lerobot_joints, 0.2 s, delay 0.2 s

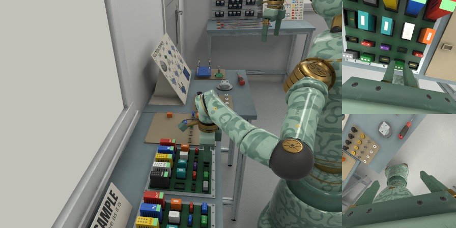R joints 142 35 -92 111 -94 120 -143, 393 -122 304, 0 0 -100, 0 -100 0, 110. L joints 126 114 -117 132 116 -113 92, 293 467 32, 1 0 -100, 58 -81 0, 23. Torso joints 234. Base. Camera -103 999 621, 62 -58 -53, -71 -70 -6
{"right_j1.pos": 141.8, "right_j2.pos": 34.6, "right_j3.pos": -92.0, "right_j4.pos": 110.6, "right_j5.pos": -93.5, "right_j6.pos": 120.3, "right_j7.pos": -143.2, "right_grip.pos": 100, "left_j1.pos": 126.4, "left_j2.pos": 113.5, "left_j3.pos": -117.1, "left_j4.pos": 131.5, "left_j5.pos": 116.3, "left_j6.pos": -112.5, "left_j7.pos": 92.3, "left_grip.pos": 21, "t1.pos": 234.2, "forward.pos": 0.0, "left.pos": 0.0, "turn_left.pos": 0.0}

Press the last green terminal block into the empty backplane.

{"right_j1.pos": 141.8, "right_j2.pos": 34.5, "right_j3.pos": -92.0, "right_j4.pos": 110.5, "right_j5.pos": -93.5, "right_j6.pos": 120.3, "right_j7.pos": -143.2, "right_grip.pos": 100, "left_j1.pos": 125.6, "left_j2.pos": 113.1, "left_j3.pos": -117.5, "left_j4.pos": 131.2, "left_j5.pos": 115.1, "left_j6.pos": -111.0, "left_j7.pos": 93.6, "left_grip.pos": 0, "t1.pos": 234.2, "forward.pos": 0.0, "left.pos": 0.0, "turn_left.pos": 0.0}
